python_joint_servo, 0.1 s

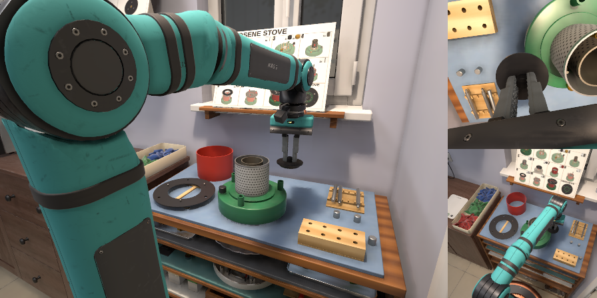R joints -2 -10 107 0 82 -16, 559 20 200, 0 0 -100, -31 95 0, 15. Camera -87 -268 449, 73 61 -31, 63 -78 -3
arm.servo_j([-0.042, -0.166, 1.871, -0.004, 1.433, -0.276])
arm.gripper.move(0.015)

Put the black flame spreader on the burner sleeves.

arm.servo_j([-0.156, -0.176, 1.833, 0.004, 1.484, -0.210])
arm.gripper.move(0.007)
